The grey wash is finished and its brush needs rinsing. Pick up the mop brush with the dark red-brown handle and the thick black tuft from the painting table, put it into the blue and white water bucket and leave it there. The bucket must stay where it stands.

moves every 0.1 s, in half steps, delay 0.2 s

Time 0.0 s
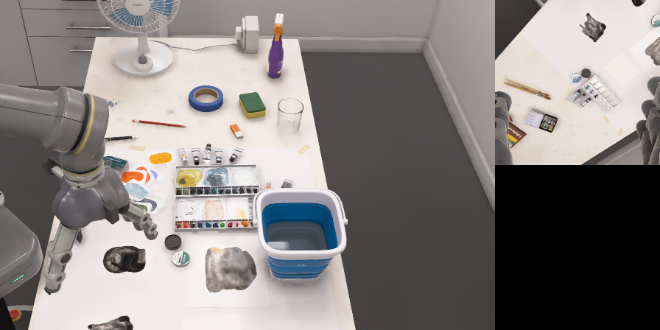C543 R447708421501600501567499574152t500408676i530590678m500590678r470590678e364670464

hold
Ri500503499r500503499
Ri500513494r500513494
Ri500520490r500520490
Ri500527483r500527483
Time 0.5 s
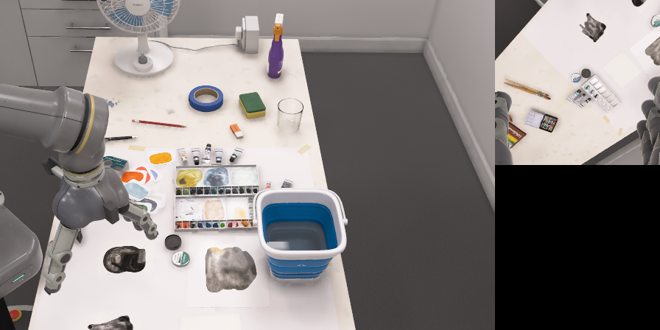C543 R447708421501600501567499574152t500408676i530594677m500590678r470594677e364670464

R500500500i500521485r500521485
Ri500514489r500514489
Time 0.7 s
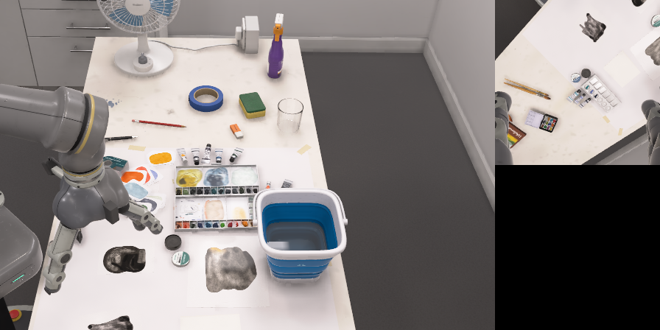C543 R447708421501600501567499574152t500407676i530614665m500590678r470614665e364670464

Ri500507494r500507494
hold
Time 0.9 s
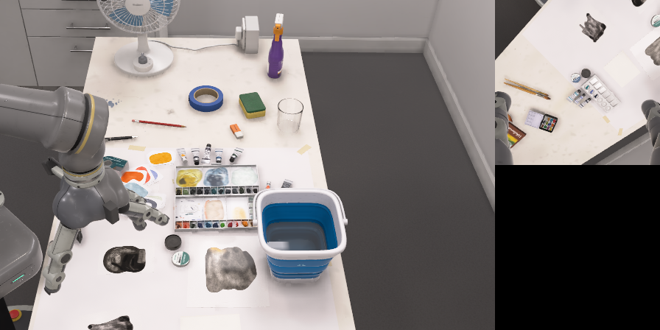C543 R447708421501600501567499574152t500407676i530623659m500590678r470623659e364670464

Rt500501500m500499500
R497506514500498500500t500509500m500491500
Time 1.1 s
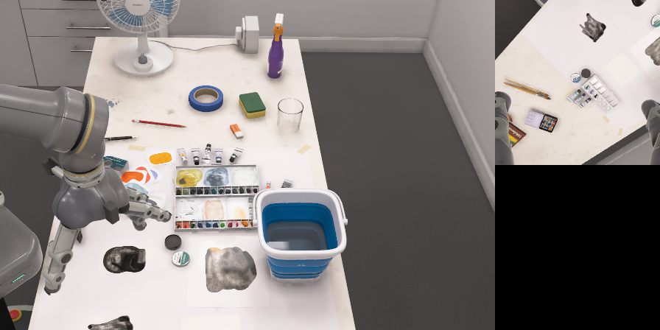C543 R447708421501600501567499574152t500407676i530624657m500590678r470624657e364670464

R496514536500496500500t500512500m500488500
R493524564500490500500t500511499m500489499
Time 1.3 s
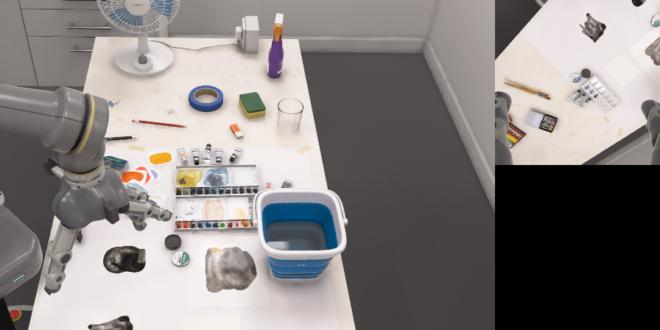C543 R447709423501600501567499575148t500413677i530624657m500584679r470624657e363670465

R492534584500486500500t500509499m500490499
R491538598500482500500t500507500m500489500
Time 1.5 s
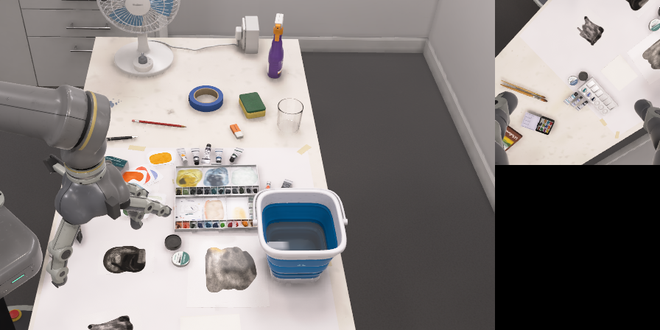C543 R447711429501600501564499577136t500419676i530624657m500578678r470624657e360669468

R489538602500480500500t500507500m500488500
R483538603500478500500t500507500m500488500
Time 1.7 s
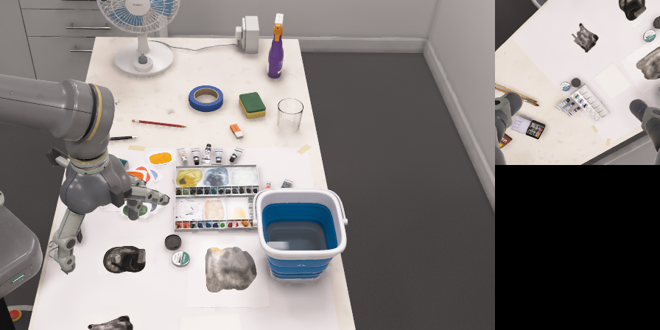C543 R446715439500600500559499581125t500423676i530624657m500571678r470624657e355669471

R477538603500476502500t500507500m500488500
R473540603500472502500t500508500m500488500
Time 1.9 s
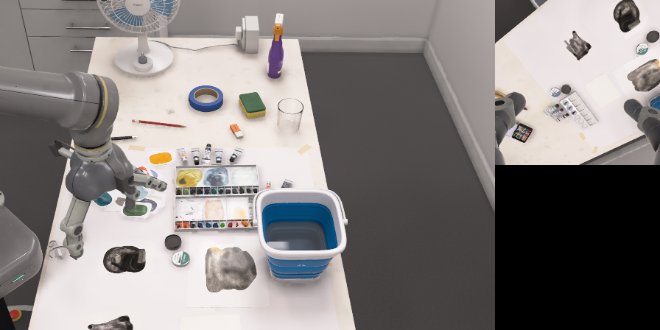C543 R444720451500600500552500585114t500427676i530625657m500564678r470625657e350668475

R473542601502470500500t500508500m500488500
R471542597502468500500t500509500m500488497
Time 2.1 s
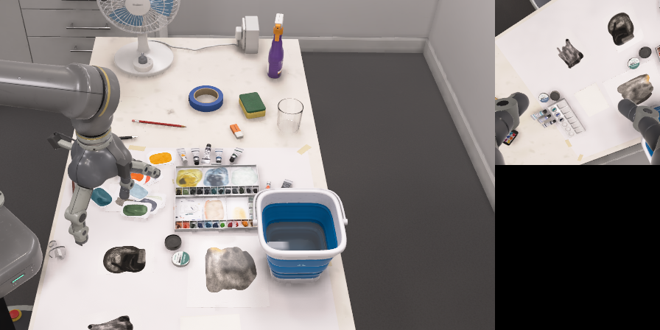C543 R441724462499600499543501590103t500431676i530625657m500557678r470625657e345668478

R471544595502466502500t500509499m500488491
R471546597502464502500t500510500m500487486
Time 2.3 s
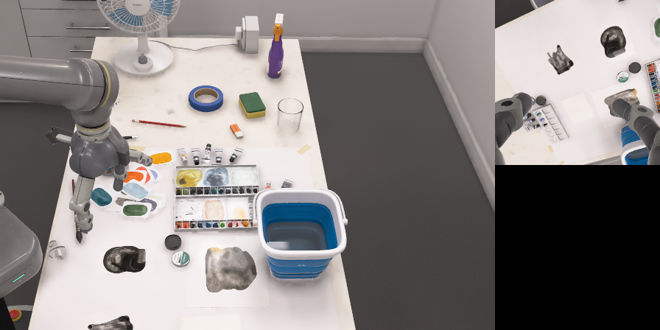C543 R438729473499600500531501595090t500436676i530625657m500549677r470625657e341669479

R469552597502460502500t500510500m500488486
R467552597502458502500t500510500m500496493
